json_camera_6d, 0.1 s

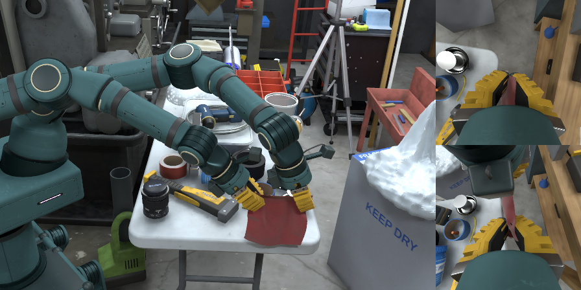R 89 126 1006, 68 64 36, -1 50 -86, 0. L 201 130 1008, 38 80 47, -2 51 -86, 0. Camera 772, 4 -86 -51
{"right": {"position": [0.089, 0.126, 1.006], "rotation": [0.734, -0.581, -0.350, -0.015, 0.502, -0.865], "gripper": 0.000}, "left": {"position": [0.201, 0.130, 1.008], "rotation": [0.924, -0.322, -0.207, -0.015, 0.509, -0.860], "gripper": 0.000}}

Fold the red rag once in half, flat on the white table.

{"right": {"position": [0.085, 0.148, 1.019], "rotation": [0.734, -0.581, -0.351, -0.015, 0.503, -0.864], "gripper": 0.000}, "left": {"position": [0.197, 0.153, 1.021], "rotation": [0.922, -0.327, -0.208, -0.015, 0.506, -0.862], "gripper": 0.000}}
